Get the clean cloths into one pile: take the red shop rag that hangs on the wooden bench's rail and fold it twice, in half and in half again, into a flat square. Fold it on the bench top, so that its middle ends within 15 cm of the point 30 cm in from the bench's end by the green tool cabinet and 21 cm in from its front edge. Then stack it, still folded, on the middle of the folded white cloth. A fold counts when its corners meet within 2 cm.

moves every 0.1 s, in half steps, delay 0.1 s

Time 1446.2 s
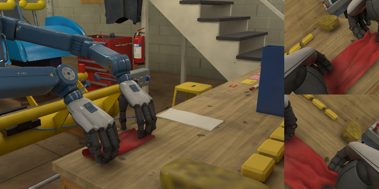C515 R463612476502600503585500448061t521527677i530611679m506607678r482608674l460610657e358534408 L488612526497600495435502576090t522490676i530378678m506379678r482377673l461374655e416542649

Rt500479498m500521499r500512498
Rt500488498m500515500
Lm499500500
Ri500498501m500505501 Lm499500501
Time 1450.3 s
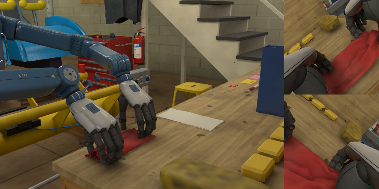C515 R465613475503600503585499448078t521515677i529613678m506616678r482609673l461612655e358537409 L488612527497600495435502576091t522490676i530378678m505377677r482377673l461374655e416542649

Rr500499500e496526505
Re496528505
Re495532506 Lm500498501
Re495530506
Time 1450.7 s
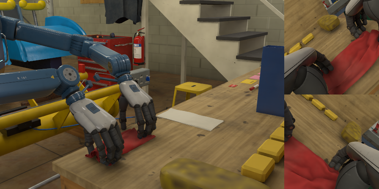C515 R465613475502600503585499448077t521516677i529612678m506616677r482609673l461612655e356542410 L488612527497600495435502576091t522490676i530378678m506377678r482377673l461374655e416542649

Rt500501500e497530508
Rl500499500e497532508
Re496536509
Re495538511 Lm500499501
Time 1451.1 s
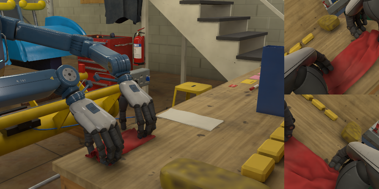C515 R465613475502600503585499448077t521516677i529612678m506615677r482608673l461611655e355547410 L488612527497600495435502576091t522490676i530378678m506377678r482377673l461374655e416542649

R497504500e495538511
Re493540513
Rt500501500i501499500e494544515
Re494542515
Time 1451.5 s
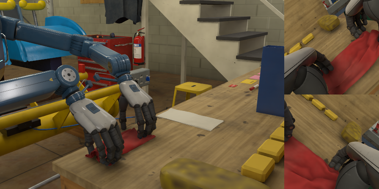C515 R465613475502600503585500448077t521516677i529612678m506615677r482608673l461611655e353554412 L488612527497600495435502576091t522490676i530378678m506378678r482377673l461374655e416542649

Re496544516 Lm499499501
R497502500t500504500i500498500m500499501e494544518
R497500500t501514499i499493499m500496500r500499500e498530513
R496494502t501526497i499487499m500493500l500499500e501512506
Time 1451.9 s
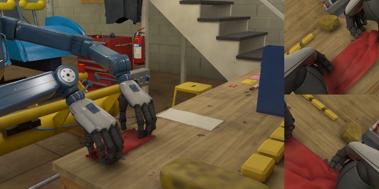C515 R465613475502600503585500448073t522518677i530611678m506615677r482608673l461611655e351561415 L488612526497600495435502576091t522490676i530378678m505378678r482377673l461374655e416542649

R494482501500496500500t502534493i499482497m500489498r500497500l500497500
R496468499498490499500t501527494i500484497m500488498r500494500l500494500
R492454497495482496500t501512498i500490498m500490499r500491500l500492500
R489446495494474495500t499496503i500498501m500494501r500491500l500491500 Lm500498500
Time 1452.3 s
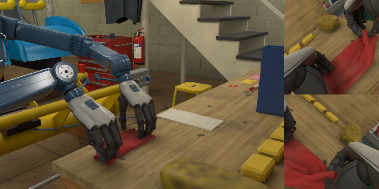C515 R464608474503600502588499453022t523553670i529591675m506602676r483604673l461607655e350560414 L488612526497600495435502576090t522490676i530378678m505378678r482377673l461374655e416542649

R489448492495470494500t499489504r500492500l500492500
R487460488496468492500t498477505i501514503m500505502r500505500l500505500e465412463
R485474487499468492500t499478503i501516502m500509501r500511500l500511500e459396461
R490486490502480494500 Lm501498501
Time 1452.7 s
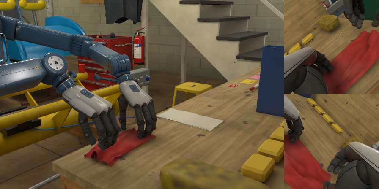C515 R462599472508600498596492474041t522537676i530597677m506601677r483599673l461603655e345545407 L488612526497600495435502576091t522490676i530378678m505378678r482377673l461374655e416542649

Ri500506500
hold
hold
R497498500500500500500 L497498500500500500500
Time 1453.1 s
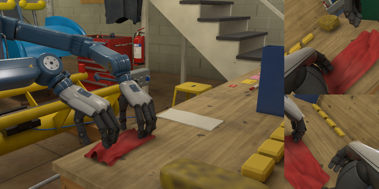C515 R462598471509600500598491480059t521526676i530607678m506607678r482607673l461610655e341535403 L488612527497600495435502576091t522490676i530378678m506377678r482377673l461374655e416542649

hold
Lm499499500
hold
Lm499500500
L498498503
R497496500500496497500
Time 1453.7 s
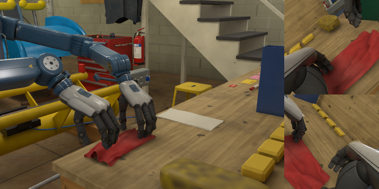C515 R462598471509600500598491480060t521526676i530607678m506607678r482607673l461610655e341535403 L488612526497600495435502576091t522490676i530378678m506377678r482377673l461374655e416542649

R494496498500492497500 Lm500501500
R489494492501484496500
R487494488502474494500
R484492484503470490500
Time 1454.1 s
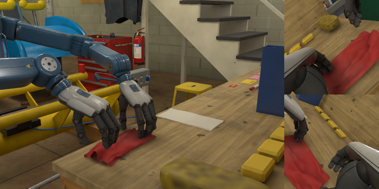C515 R461598470511599500599489487060t521526676i530607678m506607678r483607673l461610655e338528402 L488612526497600495435502576091t522490676i530378678m505377678r482377673l461374655e416542649

R482494484503468490500
R482494484503466490500 Lm500501500
R483492483504466491500
R482492480504466491500
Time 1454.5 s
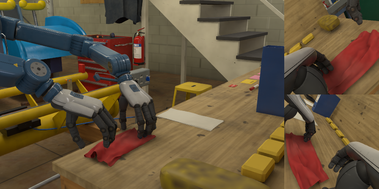C515 R459597467517598504598483511060t521526676i530607678m506607678r483608673l461610655e334501401 L488612527497600495435502576091t522490676i530378678m505377678r482377673l461374655e416542649

R482494480503466490500 Lm500501500
R482494480503466490500
R484492481504466491500
R483494483504468491500 Lm501501500
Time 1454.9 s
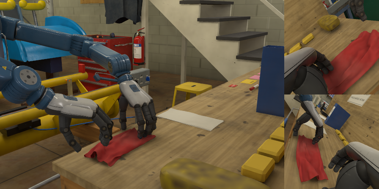C515 R456596463522597510590476536060t521526676i530607678m506607678r483608673l461610655e333484404 L488612526497600495435502576091t522490676i530378678m505378678r482377673l461374655e416542649

R484496484504468491500 L498498503
R488500486506466492500
R491504491507466493500
R493508493509468491500
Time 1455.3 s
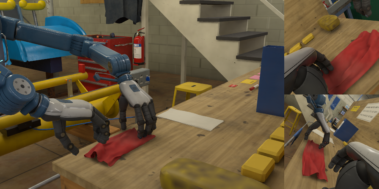C515 R454595460526595519576468557060t521526676i530607678m506607678r483608673l461610655e339473408 L488612527497600495435502576090t522490676i530378678m506378678r482377673l461374655e416542649

R495510494510468493500
R496510495510468493500
R498512496510468493500 Lm499500500
R497510498510468493500
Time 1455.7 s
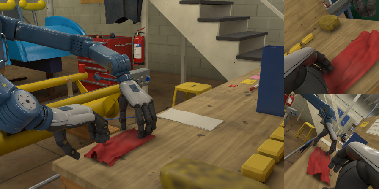C515 R453598459525591532557459571060t521526676i530607678m506607678r483608673l461610655e346477409 L488612527497600495435502576090t522490676i530378678m506378678r482377673l461374655e416542649

R497510498509470494500
R500506497508478496500 Lm500499501
R498504499507486497500
R497500500504492498500
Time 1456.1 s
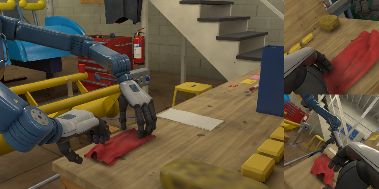C515 R453600459521588544538452579060t521526676i530607678m506607678r483608673l461610655e352487408 L488612526497600495435502576090t522490676i530378678m506378678r482377673l461374655e416542649

hold
hold
R496496502
hold
hold
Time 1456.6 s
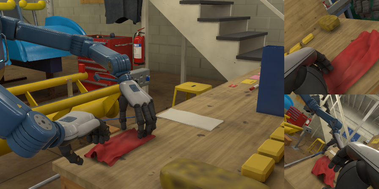C515 R453601459520587546535450579060t521526676i530607678m506607678r483608673l461610655e353489407 L488612527497600495435502576090t522490676i530378678m506378678r482377673l461374655e416542649

R496494502
Lm499499499
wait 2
Lm500499500
Lt500496500i500503500m500502500r500502500l500502500
L497492500t500493500i500507500m501506500r500506500l500506500
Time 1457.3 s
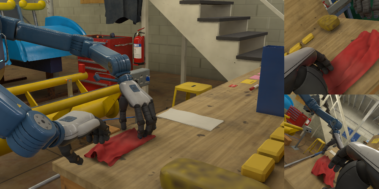C515 R453600459520587546535450579060t521526676i530607678m506607678r483608673l461610655e353489407 L488612527497600495435502576091t522490676i530378678m505378677r482377673l461374655e416542649

R496496499 L497486500t500490500i500510500m501509500r500509500l500508500
R489496495 L496476499t500489500i500511500m500511500r500511500l500509500
R481498489 L491466496t499496500i500505500m500510500r500505500l500509500
R471500479 L487454491t499497500i500505500m500504500r500505500l500503500
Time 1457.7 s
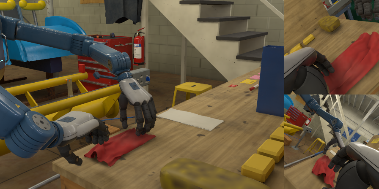C515 R452600458520587546535450579060t521526676i530607678m506607678r483608673l461610655e353489407 L488609526497600495435502576068t522478676i530390678m506388677r482388673l461385655e416541649

R464500472 L484448484t500497500m500503500r500503500l500503500
R465500470 L477450471
R470500476 L470462456500498500500t500499500m500500501e505476462
R481500486 L466476441502496501500t500494500i500504500m500502500
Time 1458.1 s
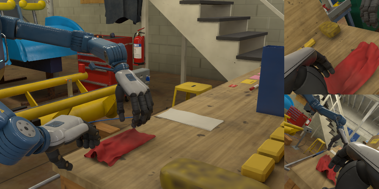C515 R446601451521586546535450579060t521526676i530607678m506607678r483608673l461610655e348488406 L484599521497600495435502576061t521475676i530393678m506393677r482391673l461389655e417537648

R491498496 L461486430502496501500t500499500i501500500m500501500
L456494421500494500500i500499500m500500499
R496496502 L454496420500494500500m500499500
L454496417500496500500e491498417
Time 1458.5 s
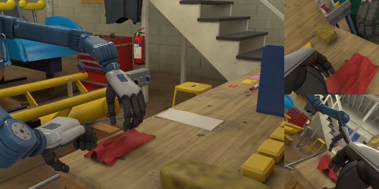C515 R445602450520587546535450579060t521526676i530607678m506607678r483608673l461610655e348488406 L476597504496600495432501573060t521474676i530393678m506393677r482392673l461389655e418534636

L454496417501494498500e487494419
L456498421500494497500e486496416
L458500428498496499500
L468506445498496499500
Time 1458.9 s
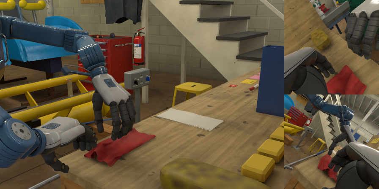C515 R444602450520587546535450579060t521526676i530607678m506607678r483608673l461610655e348487406 L468597486496600496429500570060t521474676i530393678m506392678r482392673l461389655e416533620

L479512465
L488512486
L492510497
hold
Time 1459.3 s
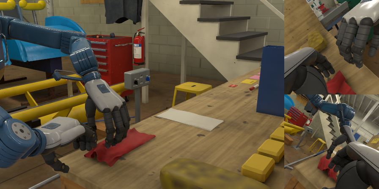C515 R445602450520587546535450579060t521526676i530607678m506607678r483608673l461610655e348487406 L464600479496600496428500569060t521474676i530393678m506392678r482392673l461389655e414534611

L499498502500500500500
L499496502
hold
L498500503
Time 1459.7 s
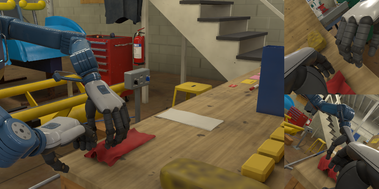C515 R444602450520587546535450579060t521526676i530607678m506607678r483608673l461610655e348487406 L464601479496600496428500569060t521474676i530393678m506392678r482392673l461389655e414535611

L498504503
L498512503
L496522502
L497528500
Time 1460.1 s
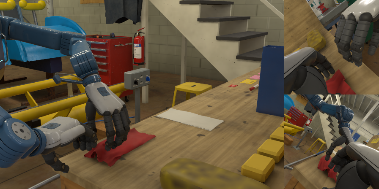C515 R445601450520587546535450579060t521526676i530607678m506607678r483608673l461610655e348487406 L464603479496600496428500569060t521474676i530393678m506392678r482392673l461389655e414536611

L497530500
L498526503
L498520503e494510488
L498514503e495506486
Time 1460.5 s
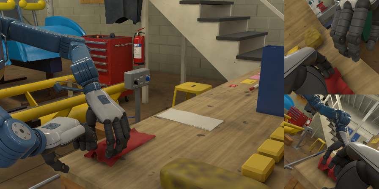C515 R445602450520587546535450579060t521526676i530607678m506607678r483608673l461610655e348487406 L464610479496600496428500569060t521474676i530393678m506392678r482392673l461389655e413540610

L496508502
hold
L499500502
hold
